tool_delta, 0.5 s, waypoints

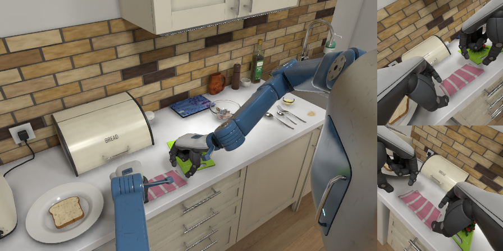R -41 766 794, -25 97 1, -75 -20 63, 30, tips 21 30 176, 22 102 178, 9 62 105, -14 57 94, -30 55 85. L -180 766 682, 6 97 25, 37 21 -90, 30, tips 21 -30 176, 22 -102 178, 9 -62 105, -14 -57 94, -30 -55 84. Camera 1765, -1 58 82, 100 2 0

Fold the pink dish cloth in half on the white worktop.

R475537451527489442501t500500500i500500500m500500500r500500500l500500500 L482487448472490561499t500500500i500500500m500500500r500500500l500500500
